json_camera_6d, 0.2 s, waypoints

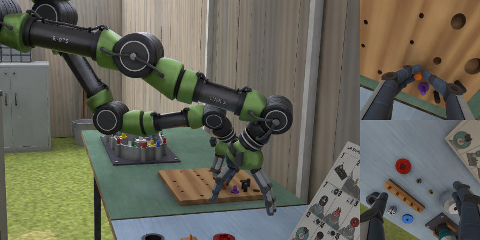R 150 199 1209, -3 98 20, 90 11 -42, 126, tips 0 -75 146, 12 74 147, -12 74 147. L 144 201 1643, -11 98 17, 84 0 55, 5, tips 0 12 145, 12 -6 146, -12 -15 147. Base. Camera 567, 3 -98 -20
{"right": {"position": [0.150, 0.199, 1.209], "rotation": [0.436, -0.164, 0.885, 0.899, 0.112, -0.422], "gripper": 0.126, "thumb": [0.000, -0.075, 0.146], "index": [0.012, 0.074, 0.147], "middle": [-0.012, 0.074, 0.147]}, "left": {"position": [0.144, 0.201, 1.643], "rotation": [-0.537, -0.197, 0.820, 0.837, -0.001, 0.548], "gripper": 0.005, "thumb": [0.000, 0.012, 0.145], "index": [0.012, -0.006, 0.146], "middle": [-0.012, -0.015, 0.147]}, "base": [0.000, 0.000, 0.000]}

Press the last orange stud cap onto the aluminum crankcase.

{"right": {"position": [0.150, 0.199, 1.209], "rotation": [0.436, -0.163, 0.885, 0.899, 0.112, -0.423], "gripper": 0.126, "thumb": [0.000, -0.075, 0.146], "index": [0.012, 0.074, 0.147], "middle": [-0.012, 0.074, 0.147]}, "left": {"position": [0.145, 0.191, 1.642], "rotation": [-0.537, -0.197, 0.820, 0.837, -0.001, 0.548], "gripper": 0.000, "thumb": [0.000, 0.008, 0.144], "index": [0.012, -0.005, 0.145], "middle": [-0.012, -0.010, 0.145]}, "base": [0.000, 0.000, 0.000]}
